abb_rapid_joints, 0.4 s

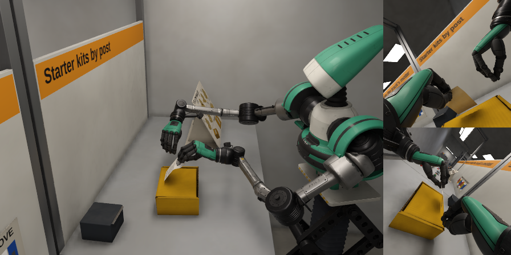R joints 55 48 -34 65 112 -77 -73, 579 -275 143, 15 35 -92, 27 89 38, 0, tips 15 44 123, 22 51 125, 4 49 124, -12 51 121, -28 53 109. L joints 56 5 -80 92 -42 -74 86, 554 -143 176, 84 -10 -53, -53 6 -85, 0, tips 14 -41 123, 20 -51 125, 4 -52 125, -12 -46 120, -28 -49 109. Torso joints 297. Base. Camera 648 1073 809, -10 -92 -38, -99 11 0
T_ROB_R: MoveAbsJ [55.3,47.8,-34.4,65.2,111.9,-77.3,-73.4], vmax, fine, tool0;
T_ROB_R: g_MoveTo 0.0;
T_ROB_R: Set_thumb [14.8,44.3,123.0];
T_ROB_R: Set_index [22.3,50.8,125.4];
T_ROB_R: Set_middle [4.0,48.8,124.5];
T_ROB_R: Set_ring [-12.3,50.9,121.5];
T_ROB_R: Set_little [-27.7,52.8,109.3];
T_ROB_L: MoveAbsJ [55.8,5.4,-80.5,91.9,-41.6,-74.3,85.9], vmax, fine, tool0;
T_ROB_L: g_MoveTo 0.0;
T_ROB_L: Set_thumb [14.5,-40.8,123.2];
T_ROB_L: Set_index [19.6,-50.5,125.2];
T_ROB_L: Set_middle [4.2,-51.6,125.1];
T_ROB_L: Set_ring [-11.6,-45.8,120.1];
T_ROB_L: Set_little [-27.6,-48.8,109.0];
Set_torso [297.1];
Set_base [0.0,0.0,0.0];

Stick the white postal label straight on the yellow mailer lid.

T_ROB_R: MoveAbsJ [55.0,47.3,-34.6,65.8,111.5,-76.6,-72.8], vmax, fine, tool0;
T_ROB_R: Set_thumb [17.0,60.4,116.0];
T_ROB_R: Set_index [19.9,40.3,120.7];
T_ROB_R: Set_middle [4.7,45.0,122.0];
T_ROB_R: Set_ring [-12.3,50.6,121.9];
T_ROB_L: MoveAbsJ [54.0,4.7,-81.8,89.3,-44.2,-73.6,88.5], vmax, fine, tool0;
T_ROB_L: Set_thumb [17.5,-58.4,116.3];
T_ROB_L: Set_index [19.5,-37.6,119.3];
T_ROB_L: Set_middle [4.6,-45.3,121.8];
T_ROB_L: Set_little [-27.6,-48.7,109.0];
